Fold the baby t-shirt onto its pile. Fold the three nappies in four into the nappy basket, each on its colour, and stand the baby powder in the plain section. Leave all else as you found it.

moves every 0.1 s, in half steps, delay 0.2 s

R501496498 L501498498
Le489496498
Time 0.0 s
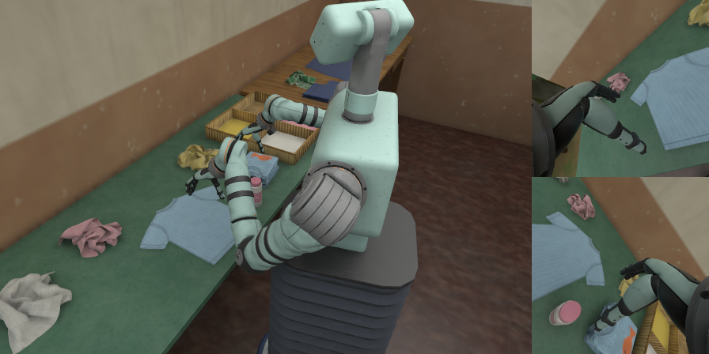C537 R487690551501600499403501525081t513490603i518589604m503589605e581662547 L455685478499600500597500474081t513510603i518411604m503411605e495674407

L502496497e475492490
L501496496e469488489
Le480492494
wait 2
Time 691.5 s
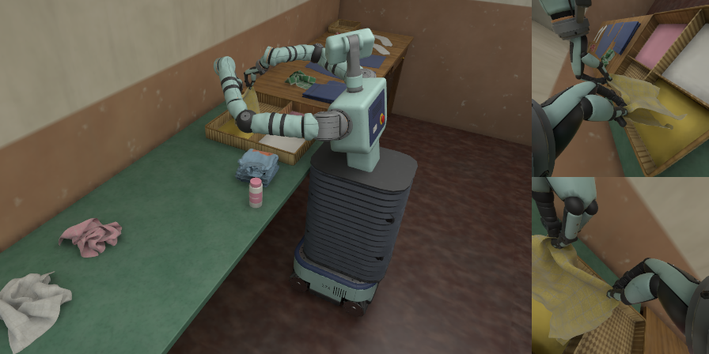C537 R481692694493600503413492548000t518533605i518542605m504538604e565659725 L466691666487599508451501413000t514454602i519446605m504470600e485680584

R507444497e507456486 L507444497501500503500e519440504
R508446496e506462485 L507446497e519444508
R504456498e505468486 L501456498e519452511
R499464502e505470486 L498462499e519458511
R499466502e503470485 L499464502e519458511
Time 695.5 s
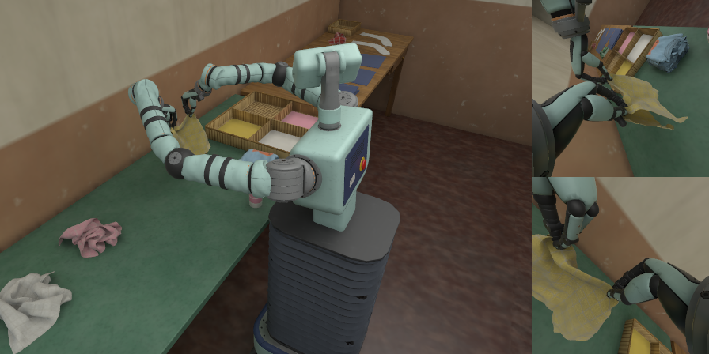C537 R427672578492600503412492547000t518533605i518542605m504538604e514641605 L412671551488599508452501412000t514454602i519446605m504470600e440655472

B497557501
B497553501
B497548500
B497542500
B498537501
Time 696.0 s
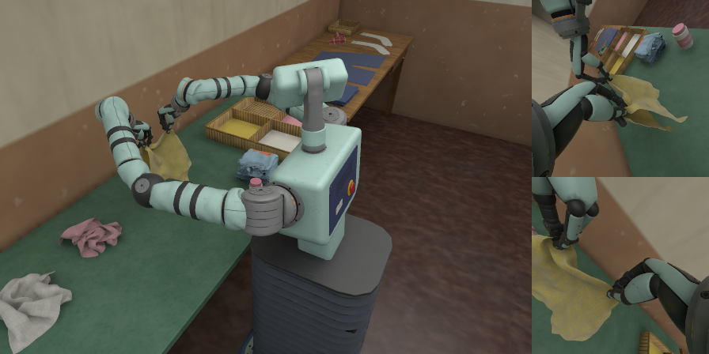C537 R412672548493600503412492547000t518533605i518542605m504538604e500641575 L398672521488599508453501412000t514454602i519446605m504470600e426655442

B498532501
B498526500
B499520500
B500514500
B500508500
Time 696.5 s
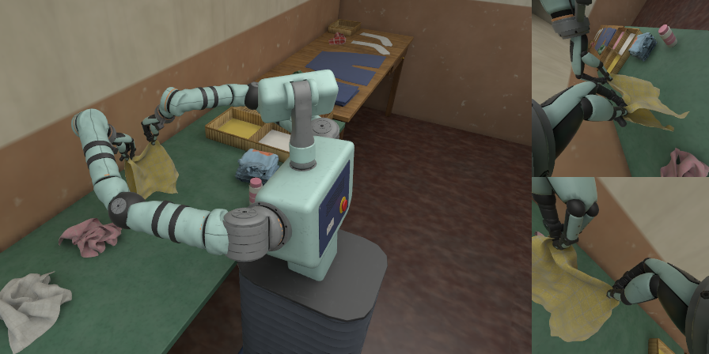C537 R404672530493600503412492546000t518533605i518542605m504538604e492641557 L389672503488599508453501412000t514454602i519446605m504470600e419655424

hold
hold
hold
hold
hold
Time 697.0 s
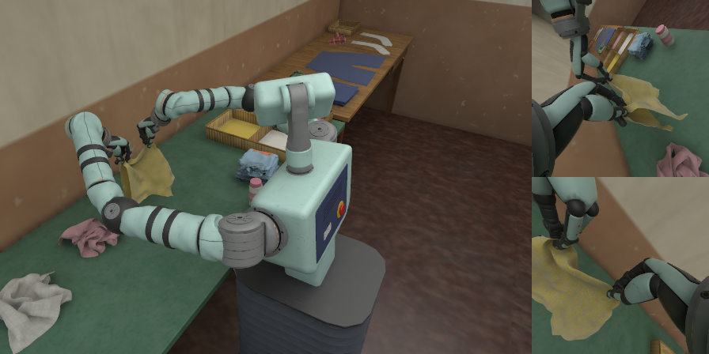C537 R402672527492600503412492546000t518533605i518542605m504538604e490641554 L388672499488599508453501412000t514454602i519446605m504470600e417655420

hold
hold
hold
hold
hold
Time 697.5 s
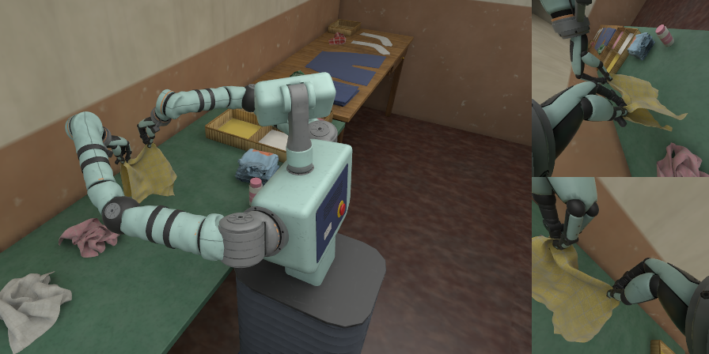C537 R402672527492600503412492546000t518533605i518542605m504538604e490641554 L388672499488599508453501412000t514454602i519446605m504470600e417655420

hold
hold
hold
hold
hold
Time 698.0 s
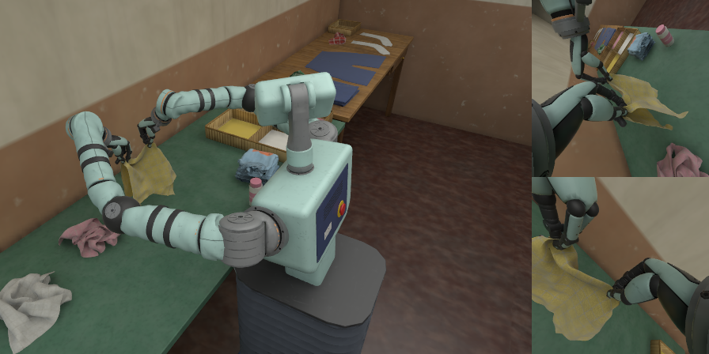C537 R402672527492600503412492546000t518533605i518542605m504538604e490641554 L388672500487599508453501412000t514454602i519446605m504470600e417655420

hold
hold
hold
hold
hold
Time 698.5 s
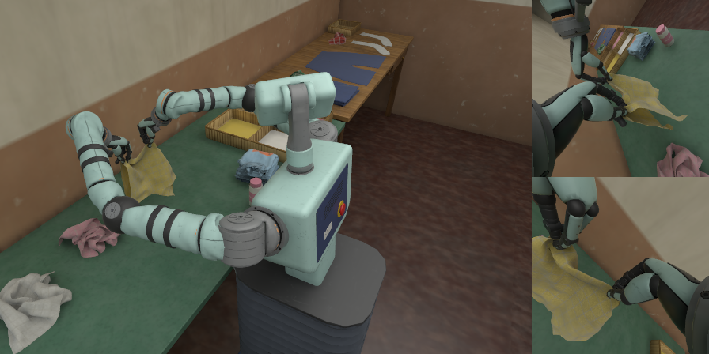C537 R402672527492600503412492546000t518533605i518542605m504538604e490641554 L388672500487599508453501412000t514454602i519446605m504470600e417655420

hold
hold
hold
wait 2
R511490495500498500500 L513492492500498500500
R518482491500494500500 L526484486499494497500
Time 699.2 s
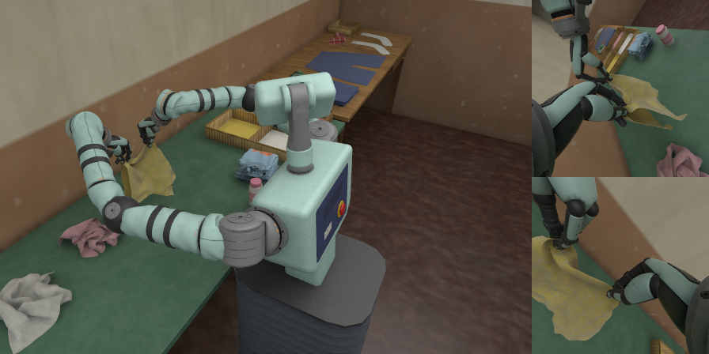C537 R402672527492600503412492546000t518533605i518542605m504538604e490641554 L388672500487599508453501412000t514454602i519446605m504470600e417655420

R528476488501490498500 L537476482498490496500
R535472485501488498500 L543470476498488496500
R536470483499488497500 L546468476499488494500
R534470482499488497500 L545468477499488494500
R532470481499488497500 L545470477499488494500
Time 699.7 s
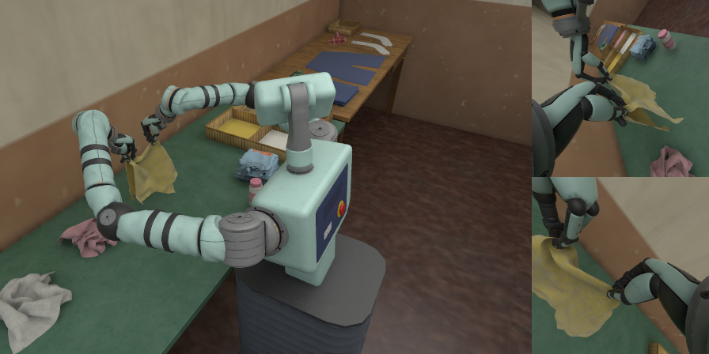C537 R408667525493600503409492540000t518533605i518542605m504538604e493638556 L395667496489599506459501409000t514454602i519446605m504470600e415655414

R531470480499486497500 L547470477499488494500
R530470481499486497500 L547470477499488494500
R530470481499484497500 L546468478497486493500
R530470484499482497500 L546468478497482493500
R528470483498480496500 L549470478499480494500
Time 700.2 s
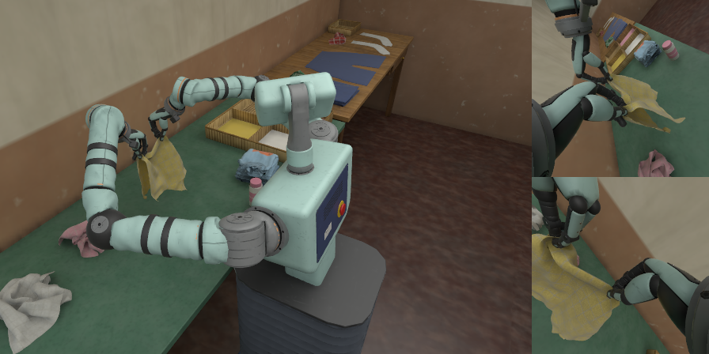C537 R416660520494600502404494529000t518533605i518542605m504538604e497634559 L407660490492600504470502404000t514454602i519446605m504470600e414652404

R527470482499478494500 L551470479499480494500
R524472483499480494500 L548470479499480494500
R522472481499480494500 L548472479499480494500
R521474480498480496500 L545472480499480494500
R517478485498484496500 L537478484499484494500
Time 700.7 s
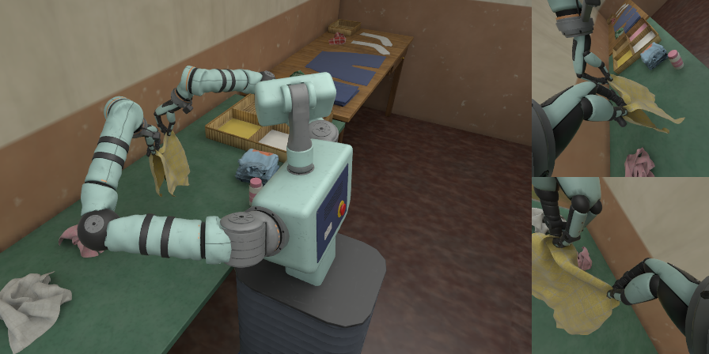C537 R423653515498600501401498510000t518533605i518542605m504538604e500631560 L420652484496600502489501401000t514454602i519446605m504470600e414644397

R514484490498490496500 L527484489498490496500
R509490494498494499500
L504496498
L503498499500500500500
hold
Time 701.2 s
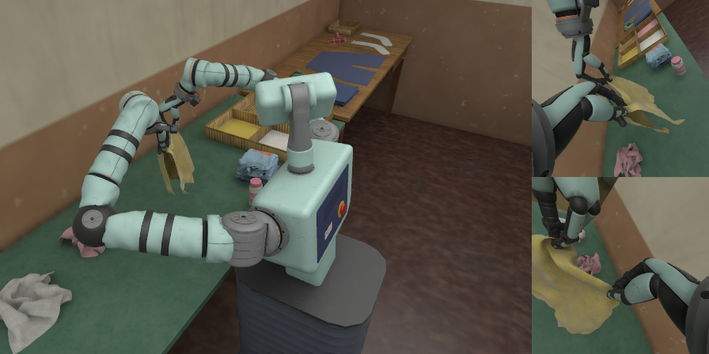C537 R427648512501600499400501498000t518533605i518542605m504538604e501630561 L428648481500600500502500400000t514453602i519446605m504470600e415638393

hold
hold
R503496499t499528486i498484492m500493496
R503494499t497513493i500496497m499504499
R503492499t495491499i500514501m499520501
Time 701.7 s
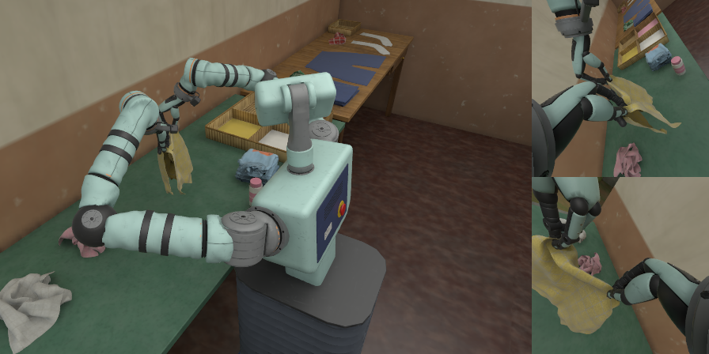C537 R427648512501600499400501497000t518533605i518542605m504538604e501630561 L428648481500600500502500400000t514453602i519446605m504470600e415638393

R503492499t494480500i500522501m499526501
R503492499t494478500i499522500m500524500
R501492498t498484500m500513499
Rt500494500i500505500m500505500
Ri500501500
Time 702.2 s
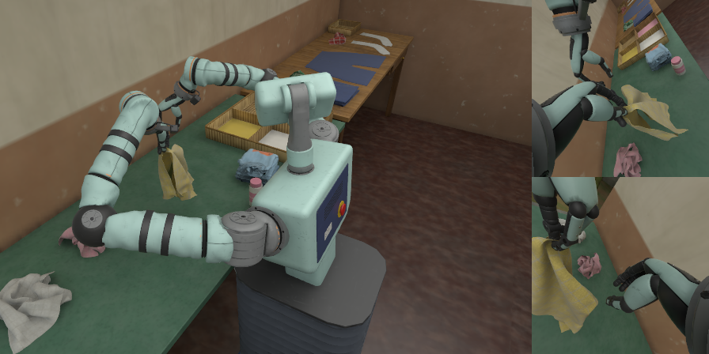C537 R427647512501600499400501497029t513519605i518560606m503561606e501629560 L428648481500600500502500400000t514453602i519446605m504470600e415638393

hold
Rm500499500
hold
hold
R510498514 L504496498500494500500
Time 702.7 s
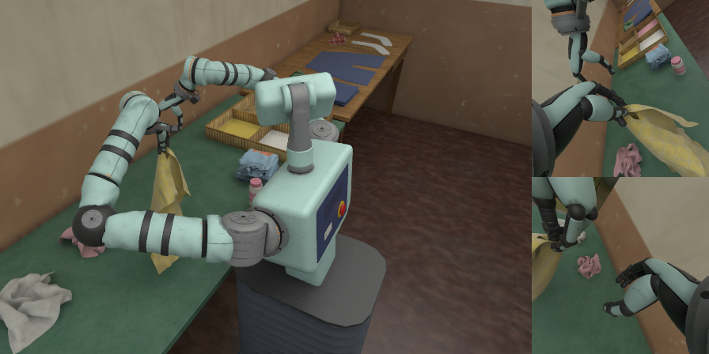C537 R427647512501600499400501497040t513513605i518565605m503566605e501629560 L428648481500600500502500400000t514453602i519446605m504470600e415638393

R519498530500498500500 L506494499500490500500
R528498541500494500500 L511494502500484500500
R535498548500494500500 L513494502500480500500
R538500550501494498500 L512492501502480501500
R537502549501494498500 L510492500502480501500
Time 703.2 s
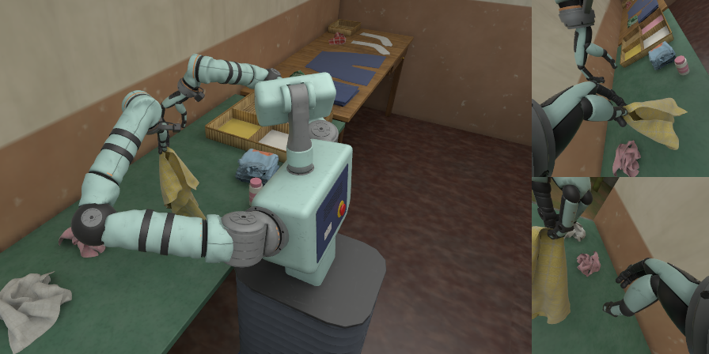C537 R430647517501600499400501495040t513513605i518565605m503565605e505630564 L429647481500600500509500400000t514453602i519446605m504470600e415636393

R533504544500494500500 L510494500500480500500
R532504541500492500500 L509494501500478500500e503486509
R535506538501492498500 L510494500500478500500
R535508534501494498500 L512494501500478500500
R535512531500494500500 L512494501500478500500
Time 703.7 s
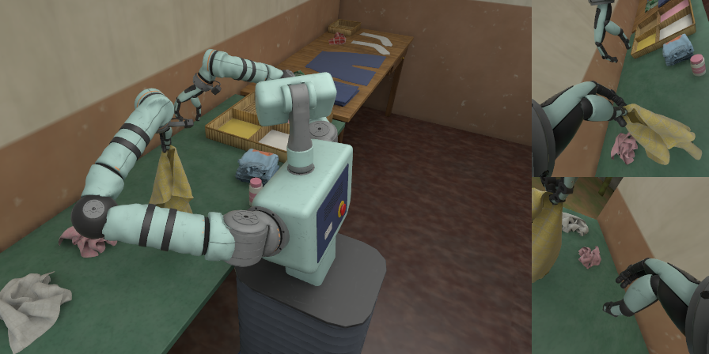C537 R439648531500600499401500489040t513513605i518565605m503565605e518634571 L431646481499600501528501404000t514453602i519445605m504470600e416631393

R534518528500494500500 L511494498500478500500
R535524526501494498500 L510494500500478500500
R535532526501494498500 L510496500500476500500
R535536524500494500500 L509496501500476500500
R536540522500494500500 L509496501500478500500
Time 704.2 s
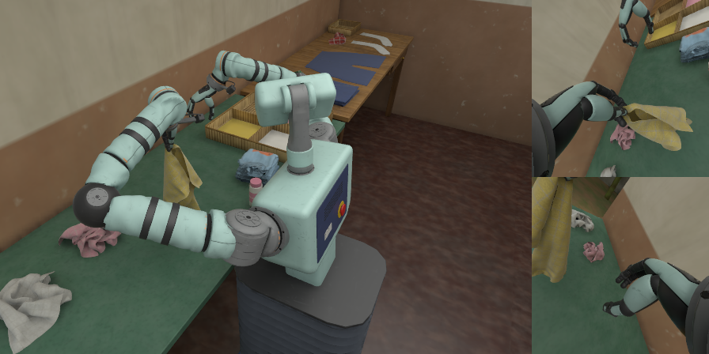C537 R448654540501600500401501483040t513513605i518565605m503565605e531638575 L433646482500600500548500412000t514453602i519445605m504470600e418624395

R538546519500494500500 L510496500500478500500
R538550516500494500500e548522501 L510496500502476501500
R537552513501494498500e543522501 L510496500501476503500
R534552511499494497500 L510496500499478502500
R527542506498494499500 L507496500500482500500
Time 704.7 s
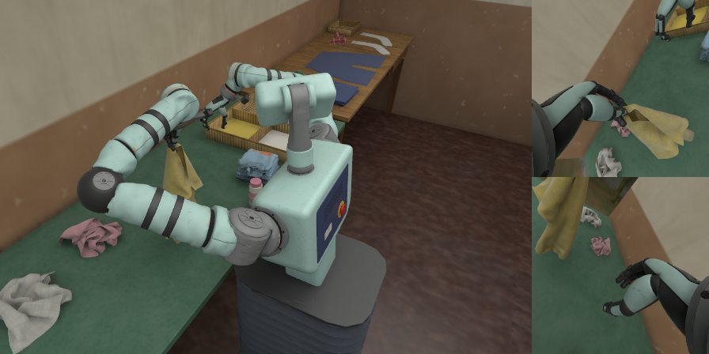C537 R458666546500600500403500477040t513513605i518565605m503565605e546643577 L435645483500600500566501425000t514453602i519445605m504470600e421617397

R521528502 L504496498500488500500
R511512498 L502498497500494500500
hold
hold
hold
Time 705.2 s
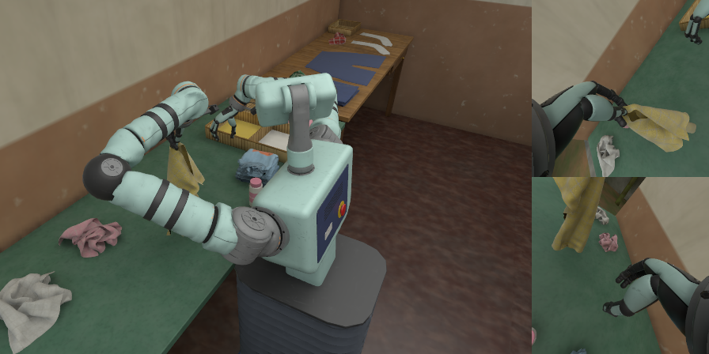C537 R464677549501600500404500474040t513513605i518565605m503565605e555645577 L437645483499600500577501436000t514453602i519445605m504470600e424612400

hold
hold
hold
R501496496 L501496496
hold
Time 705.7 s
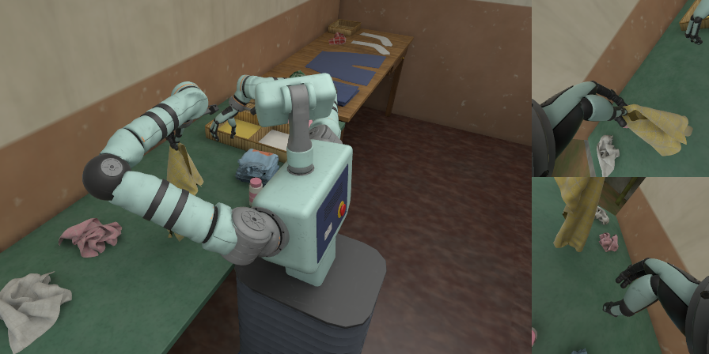C537 R464677548501600499404501474040t513513605i518565605m503565605e555645577 L437645483499600500577501436000t514453602i519445605m504470600e424612400

L501498496
L501498496
hold
hold
hold
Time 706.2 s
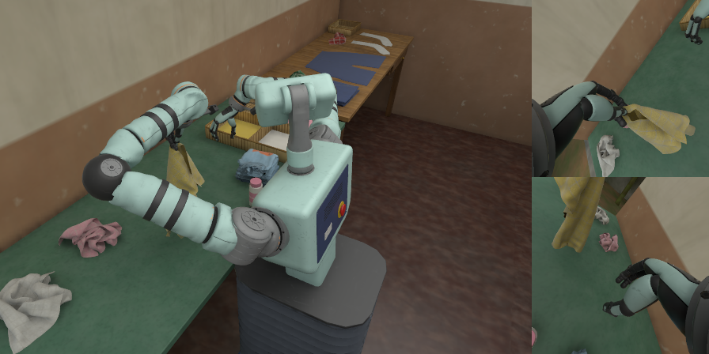C537 R464677548501600499404501474040t513513605i518565605m503565605e555645577 L436645483499600500577501436000t514453602i519445605m504470600e424612400

hold
hold
hold
hold
hold
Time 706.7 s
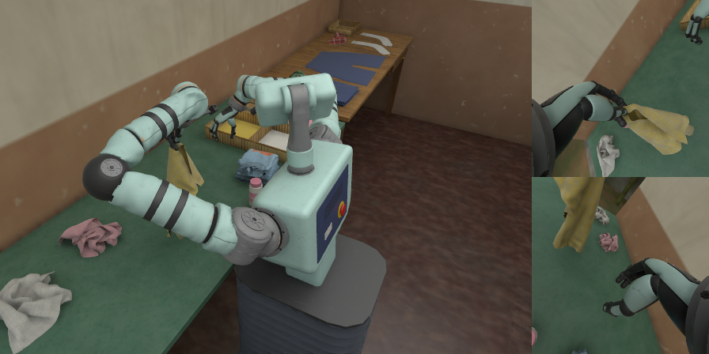C537 R464677548501600499404501474040t513513605i518565605m503565605e555645577 L436645483499600500577501436000t514453602i519445605m504470600e424612400

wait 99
R501500498 L512498508500492500500
R501502498 L520498521500484500500
R504504501 L528498534500476500500
R507504500 L535498541500472500500
R507506500 L537502542502468501500e536466568
R507506500 L536506539502468501500
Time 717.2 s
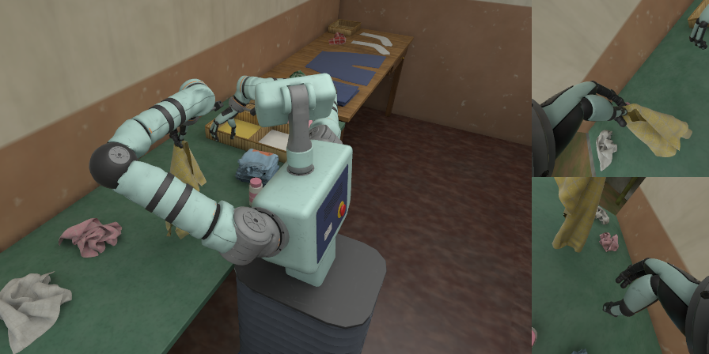C537 R464678548501600499404501474040t513513605i518565605m503565605e555646577 L440646488500600499583500444000t514453602i519445605m504470600e427607407

R507506500 L534508535502468501500
R507508500 L532514534503468499500
R507508500 L531524533503470499500
R508508498 L527536528500472500500
R508510496 L511540512500478500500
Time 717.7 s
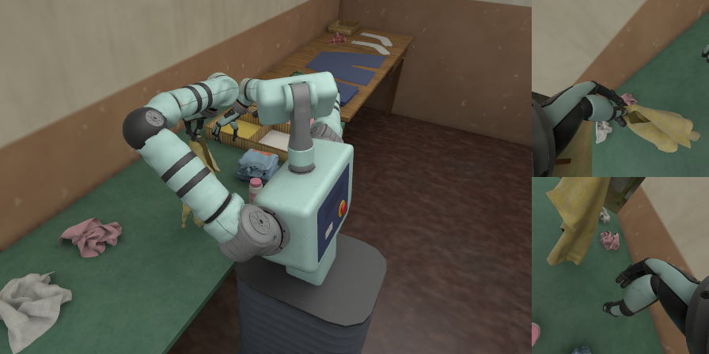C537 R466680549501600500404501474040t513513605i518565605m503565605e558645576 L449648499500600500596500472000t514453602i519445605m504470600e440598425

R506512492 L493538495502486501500t503480488
R503514488 L475538483502492501500
R502516487 L461538478e465530491
R501518488 L460540477501498498500e459534489
R500516490 L463540480e465530488
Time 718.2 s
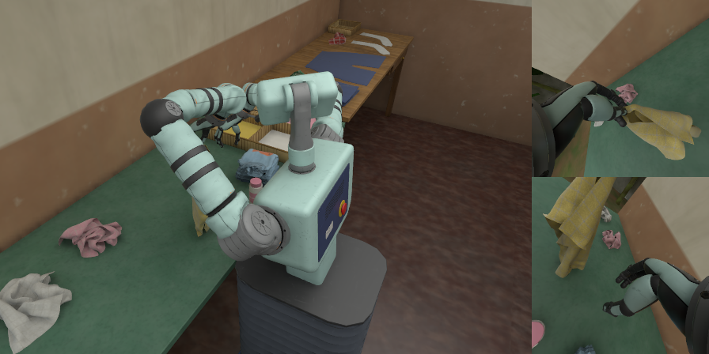C537 R468684549501600499404501474040t513513605i518565605m503565605e559645576 L450660502499600500600501490000t514453602i519445605m504470600e444599432

R501512491 L466536482e469528489
R503512488 L468536480e470530487
R501510484 L466534479e471530485
R499508484 L463534480e471532485
R497506486 L464536478e471532485
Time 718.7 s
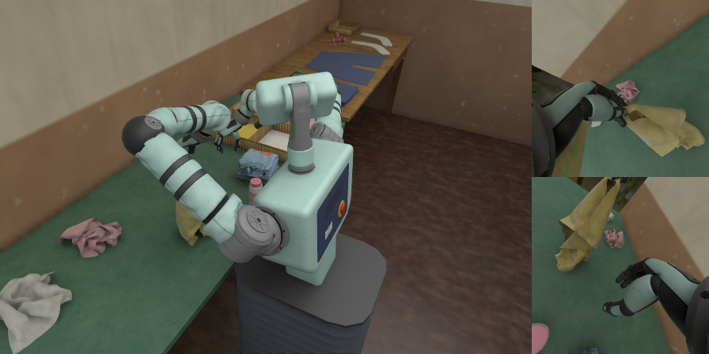C537 R468689546501600499404501474040t513513605i518565605m503565605e559648576 L439671497500600500600500491000t514453602i519445605m504470600e434607428

R499506487 L464536478499498502500e474532485
R501508484 L466536479e474532485
R500508483 L468536480
R498506482 L468532480
R498510482 L466538479
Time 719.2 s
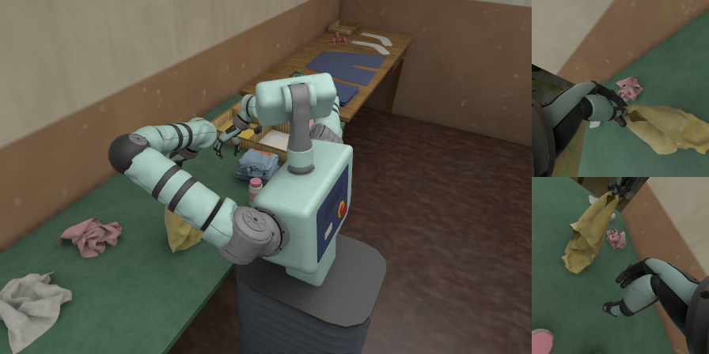C537 R467693543501600499404501474040t513513605i518565605m503565605e557650577 L429682492500600499600500492000t514453602i519445605m504470600e427615424

R497508483 L463536480
R498508482 L464536478
R500508483 L464536478
R500510483 L466536479
R499512484 L466536479
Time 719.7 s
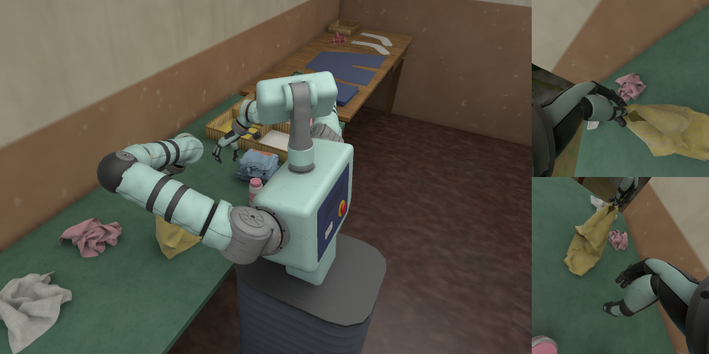C537 R466696539501600499404501474040t513513605i518565605m503565605e555653577 L419692487500600499600500492000t514453602i519445605m504470600e421623418

R500512483 L466536479
R498512482 L466538479
R498512482 L463538480
R498512482 L463538480
R498514482 L468538480
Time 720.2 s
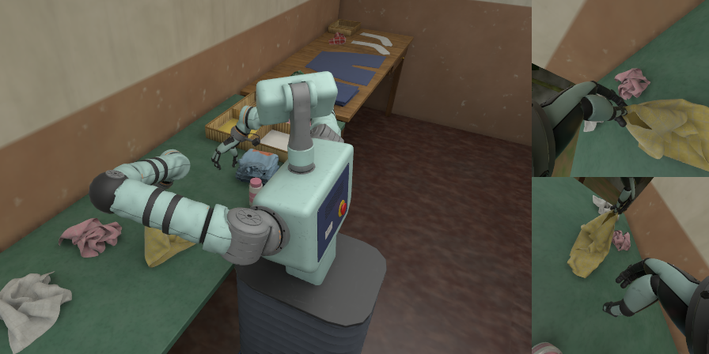C537 R466700535501600500404501474040t513513605i518565605m503565605e552657577 L409703482500600499600500492000t514453602i519445605m504470600e417632412

R496514481 L468538480
R496514481 L468538480
R497514479 L468538480
R497514479 L468538483
R499514477 L468540483
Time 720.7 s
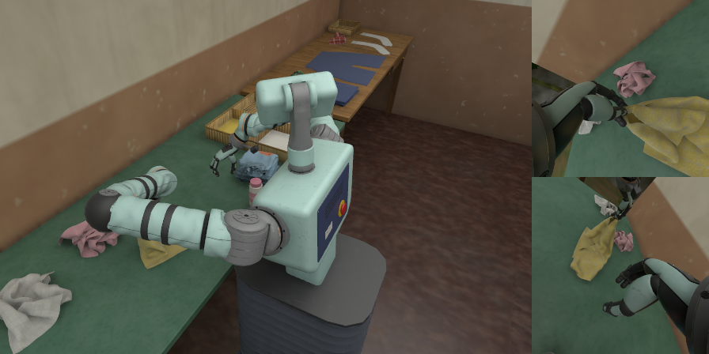C537 R465704530501600499404501474040t513513605i518565605m503565605e548662577 L399715477500600499600500492000t514453602i519445605m504470600e414641407

R497516476 L470540484
R497516476 L472540484
R497516476 L474540485
R495518472 L473542486
R491518470 L475544488
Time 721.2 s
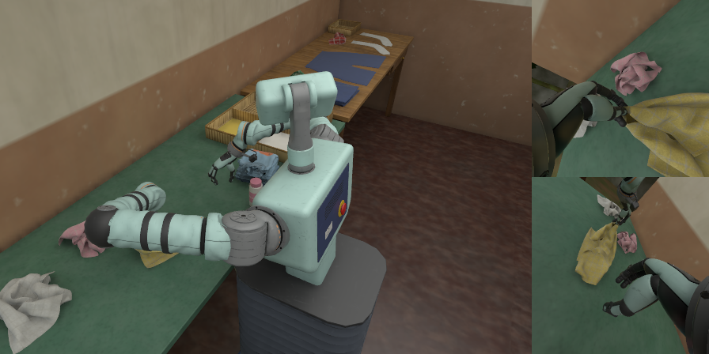C537 R464709525501600500404501474040t513513605i518565605m503565605e544668576 L391727473500600499600500492000t514453602i519445605m504470600e414650403

R491520467 L475546488
R493518468 L476544489
R496516473 L481534492502500501500
R498510482 L487522494
R501504488
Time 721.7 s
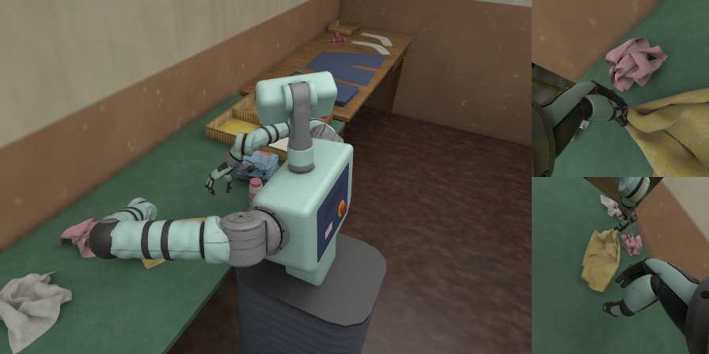C537 R461715517501600500404501474040t513513605i518565605m503565605e537676574 L383740470500600499600500492000t514453602i519445605m504470600e414659403

L501500498
hold
hold
hold
hold
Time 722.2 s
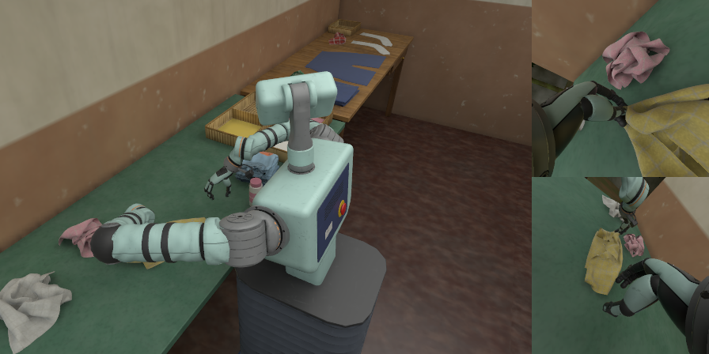C537 R461717514501600500404501474040t513513605i518565605m503565605e535678573 L381743469499600500600501492000t514453602i519445605m504470600e414661403

R500498500 L502496501
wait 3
L501496498t502484491i498517494m500497501
L501494498t500502499i498507497m499487504
Lt499521502i499496499m499475505
L501494498t500528503i499493500m499468506
Lt500528503i500491501m499475505
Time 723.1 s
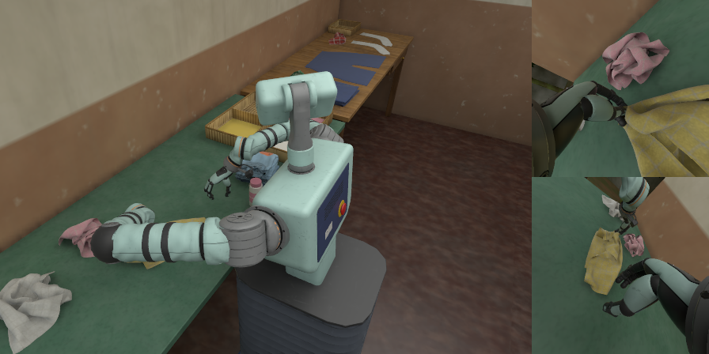C537 R461717515501600500404501474040t513513605i518565605m503565605e535678573 L381743470499600500600501492000t513453602i518445605m504468601e414661403

L501494498t499520501i500494501m500487501
Lt499509500i500498500
hold
hold
hold
